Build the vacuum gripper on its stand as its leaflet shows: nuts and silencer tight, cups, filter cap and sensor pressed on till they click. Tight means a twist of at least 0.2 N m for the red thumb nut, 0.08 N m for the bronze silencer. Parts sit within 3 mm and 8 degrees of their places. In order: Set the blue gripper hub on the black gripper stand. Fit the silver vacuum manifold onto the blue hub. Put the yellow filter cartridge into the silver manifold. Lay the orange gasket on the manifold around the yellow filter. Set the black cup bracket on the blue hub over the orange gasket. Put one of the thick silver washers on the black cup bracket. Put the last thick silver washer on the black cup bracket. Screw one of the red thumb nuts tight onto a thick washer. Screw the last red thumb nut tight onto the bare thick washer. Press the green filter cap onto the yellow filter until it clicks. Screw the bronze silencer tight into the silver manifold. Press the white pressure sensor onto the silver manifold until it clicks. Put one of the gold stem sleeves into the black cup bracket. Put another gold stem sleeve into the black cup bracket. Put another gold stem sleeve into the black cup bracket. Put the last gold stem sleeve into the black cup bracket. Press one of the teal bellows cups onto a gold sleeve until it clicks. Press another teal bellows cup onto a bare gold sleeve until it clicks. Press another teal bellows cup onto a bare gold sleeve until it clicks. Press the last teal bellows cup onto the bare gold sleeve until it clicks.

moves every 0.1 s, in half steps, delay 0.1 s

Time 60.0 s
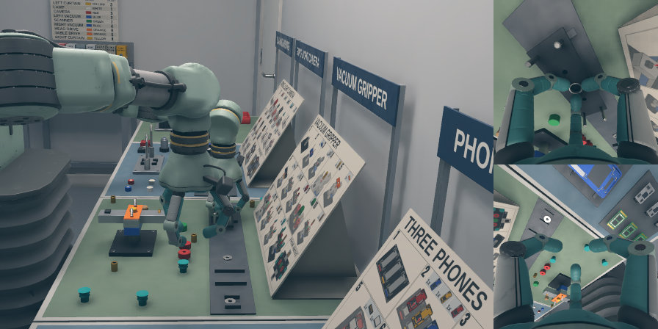C518 R478598454500600500402500481044t500470633i526515633m474515633e432528400 L488631564500600500600500505017t500517633i514492633m486492633e436573612

Lt500496500i500500499m500500499
Lt500499498i496502497m503502497
Lt500498498i494503496m505503496
Li495503497
Li494503497m506503497
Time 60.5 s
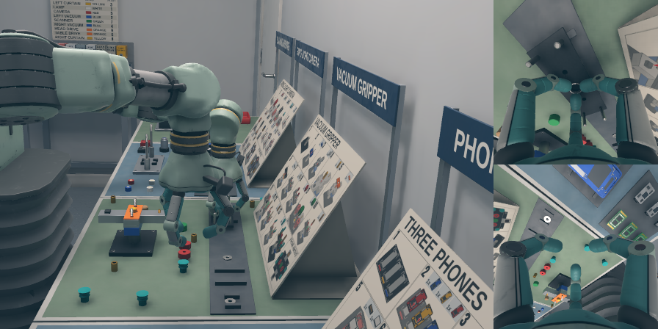C518 R478598454500600500402500481044t500470633i526515633m474515633e432528400 L488631564500600500600500505015t500516632i514493632m486493632e436573612

Lt500497498
Li493503496m507504496
Lt500496497i492504495m508504495
L498498500
L498490500t500495496i491505494m509505494
L498478500
L494458496t500494496i489505493m511505493
L488436493
L469422476
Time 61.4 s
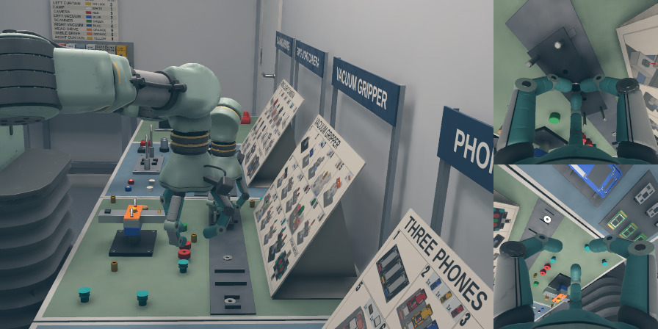C518 R478599454500600500402500481044t500470633i526515633m474515633e432528400 L488628563500600500600500505015t500516632i513493632m487493632e437570612

L447418457
L422428437500500502500
L405440421
L395452414498498502500
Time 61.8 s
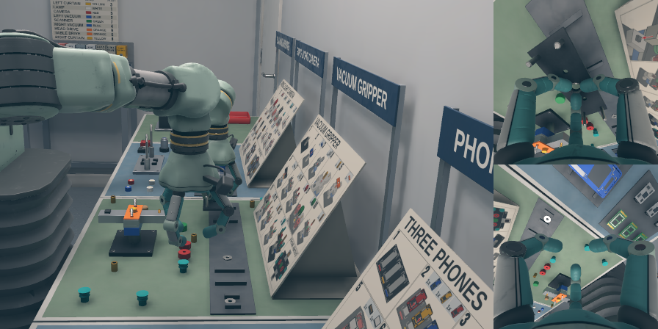C518 R478598454500600500402500481044t500470633i526515633m474515633e432528400 L480617557500600500600500505015t500516632i513493633m487493632e437565612

L390458410
L388458410
L388460410
L388460410500498500500e532504436
